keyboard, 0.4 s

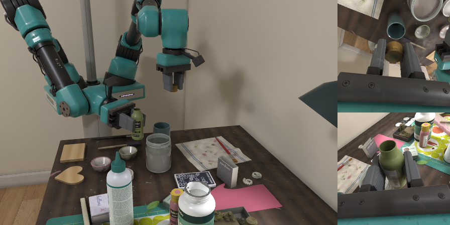R -91 325 749, 79 15 -60, -60 0 -80, 33. L 17 247 862, 0 100 0, -84 0 -55, 28. Camera 1258, 0 37 93, 100 -1 0

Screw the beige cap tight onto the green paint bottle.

R> a3 r4 w61 q5 x33 L> a63 r19 s26 q3 x28
